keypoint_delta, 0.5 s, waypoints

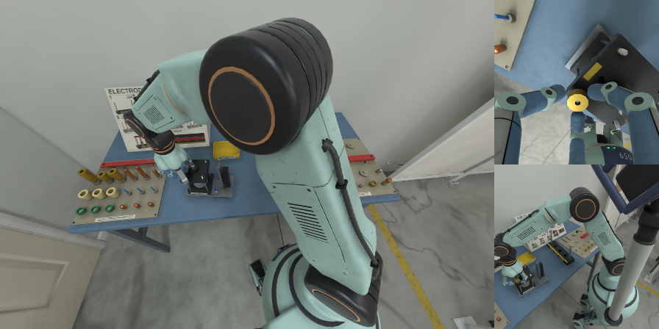R -239 510 319, -1 100 0, 99 1 12, 31, tips 0 -23 146, 21 11 146, -20 13 146. Base. Head -24 54. Camera 1520, 0 81 58, 100 0 0

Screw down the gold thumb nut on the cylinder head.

R499500500507500473495500527t500498500i502502500m498500500 B500500500
